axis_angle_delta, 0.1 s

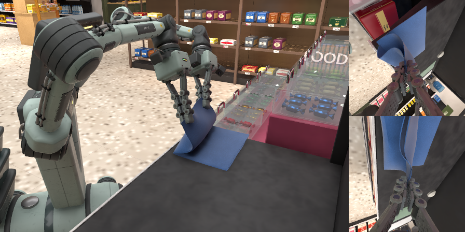R 426 -289 1049, 11 -57 -81, 62 -60 51, 3. L 511 -181 1035, -19 -73 -65, 61 -61 50, 3. Camera 243 -920 1350, 21 89 -41, 97 -24 -1

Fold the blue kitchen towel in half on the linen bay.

right position: 1.9 -1.9 -1.9; rotation: 0.73 0.69 -0.06 4.6; gripper: 0.0
left position: 1.6 -1.7 -1.6; rotation: 0.87 0.48 0.09 2.5; gripper: 0.0
